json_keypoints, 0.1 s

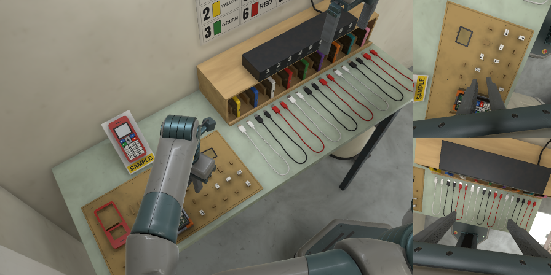R 514 -94 275, 0 0 -100, 0 -100 0, 128. L 516 406 54, 0 0 -100, -93 -36 0, 22. Base. Camera 155 559 904, 46 -27 -85, -60 -80 -7
{"right": {"points": [514.1, -93.5, 395.3, 513.9, -19.6, 275.2, 513.8, -167.6, 275.4]}, "left": {"points": [516.4, 405.1, 173.7, 496.4, 398.0, 53.8, 536.0, 413.1, 53.7]}, "base": [0.0, 0.0, 0.000]}

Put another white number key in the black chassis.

{"right": {"points": [513.8, -93.2, 395.6, 513.8, -19.4, 275.5, 513.7, -167.4, 275.7]}, "left": {"points": [529.7, 386.5, 168.4, 508.3, 386.9, 48.5, 550.7, 386.9, 48.4]}, "base": [-0.1, 0.1, 0.000]}
